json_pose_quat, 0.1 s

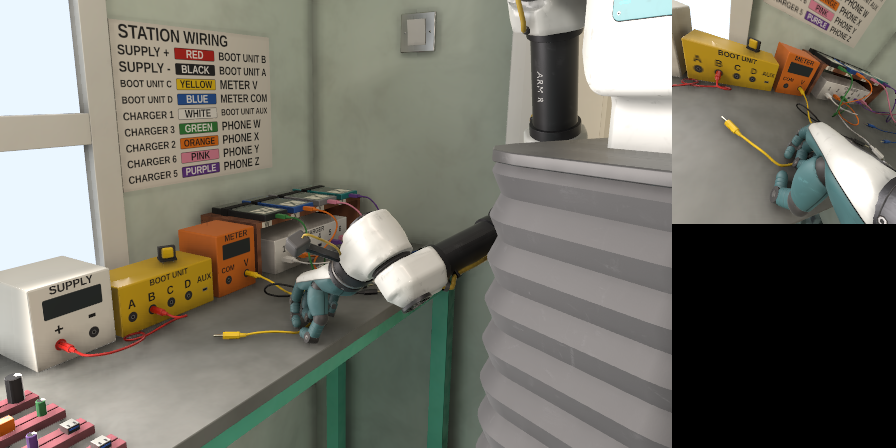R 234 -409 -3, 26 -13 -96, -12 -99 10, 10, tips 18 29 105, 17 65 108, 7 43 73, -10 41 63, -21 39 59. Base. Camera 578 319 361, -48 -85 -23, -87 49 0
{"arm": {"position": [0.234, -0.409, -0.003], "rotation": [0.058, 0.987, -0.053, 0.137], "gripper": 0.010, "thumb": [0.018, 0.029, 0.105], "index": [0.017, 0.065, 0.108], "middle": [0.007, 0.043, 0.073], "ring": [-0.010, 0.041, 0.063], "little": [-0.021, 0.039, 0.059]}, "base": [0.000, 0.000, 0.000]}

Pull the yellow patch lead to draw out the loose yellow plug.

{"arm": {"rotation": [0.059, 0.988, -0.053, 0.136], "gripper": 0.016, "thumb": [0.018, 0.024, 0.107], "middle": [0.007, 0.044, 0.075], "ring": [-0.010, 0.041, 0.065], "little": [-0.021, 0.039, 0.060]}}
